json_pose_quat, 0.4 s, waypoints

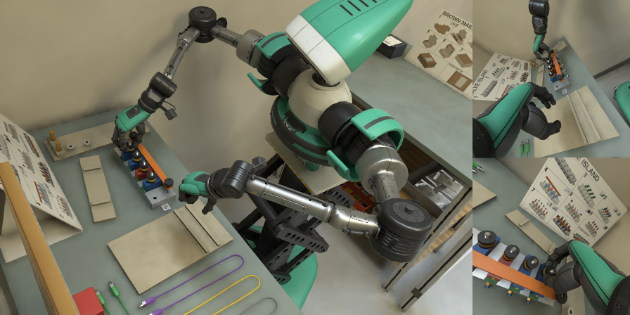R 504 -249 935, 1 -2 -100, 100 2 1, 17, tips 15 30 124, 23 60 125, 6 64 125, -10 43 56, -22 41 51. L 445 93 1013, 1 -1 -100, -28 96 -1, 34, tips 15 -23 124, 23 -71 125, 6 -71 125, -10 -40 66, -21 -39 60. Base. Camera 800 638 1801, -46 -57 -68, -85 50 16
{"right": {"position": [0.504, -0.249, 0.935], "rotation": [0.011, 0.700, 0.714, -0.004], "gripper": 0.017, "thumb": [0.015, 0.030, 0.124], "index": [0.023, 0.060, 0.125], "middle": [0.006, 0.064, 0.125], "ring": [-0.010, 0.043, 0.056], "little": [-0.022, 0.041, 0.051]}, "left": {"position": [0.445, 0.093, 1.013], "rotation": [0.006, -0.141, 0.990, -0.006], "gripper": 0.034, "thumb": [0.015, -0.023, 0.124], "index": [0.023, -0.071, 0.125], "middle": [0.006, -0.071, 0.125], "ring": [-0.010, -0.040, 0.066], "little": [-0.021, -0.039, 0.060]}, "base": [0.000, 0.000, 0.000]}

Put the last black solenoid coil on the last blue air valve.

{"right": {"rotation": [0.010, 0.700, 0.714, -0.005], "gripper": 0.022, "thumb": [0.015, 0.027, 0.124], "index": [0.023, 0.064, 0.125], "middle": [0.006, 0.068, 0.125], "ring": [-0.010, 0.043, 0.055], "little": [-0.021, 0.041, 0.051]}, "left": {"position": [0.445, 0.092, 1.012], "thumb": [0.015, -0.022, 0.124], "little": [-0.022, -0.039, 0.059]}}
